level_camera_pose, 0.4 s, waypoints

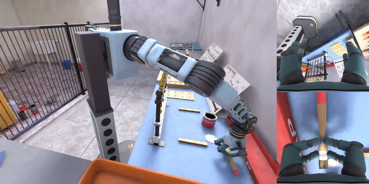R 422 591 435, 0 100 0, -97 0 24, 1, tips 19 -9 108, 19 8 108, -19 17 108, -19 -17 108. L -98 314 1306, 20 93 -32, 84 0 54, 112, tips 18 66 131, 19 -66 131, -19 -66 131, -19 66 131. Base. Camera 618, -1 47 88, 100 3 0
R605648359500600500403500524001t500500500i500500500m500500500r500500500 L476578577520593468584500554112t500500500i500500500m500500500r500500500 B500500500

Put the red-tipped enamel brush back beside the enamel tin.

R605651359501600500403501524000t500509492i500485486m500481484r500517487
